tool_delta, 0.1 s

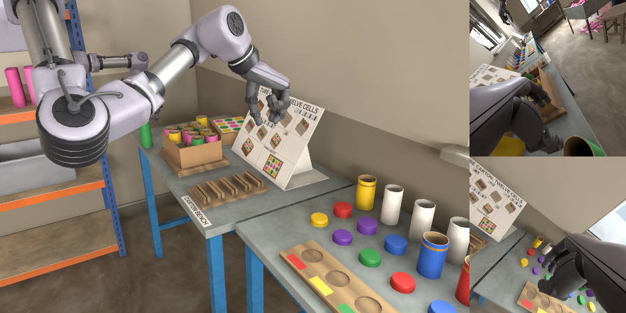R 62 241 759, 0 100 1, 89 -1 45, 21, tips 15 29 124, 22 65 125, 5 65 125, -11 40 66, -27 37 60. L -382 444 1468, 1 100 0, -55 0 83, 65, tips 15 -7 124, 24 -87 125, 5 -87 125, -11 -40 66, -27 -38 59. Base. Camera 1374, -2 40 92, 100 4 0

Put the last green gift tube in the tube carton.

R500500500500500500499t500500500i500500499m500500500r500500500l500501499 L508542503500501512501t500500500i500500500m500500500r500500500l500500500
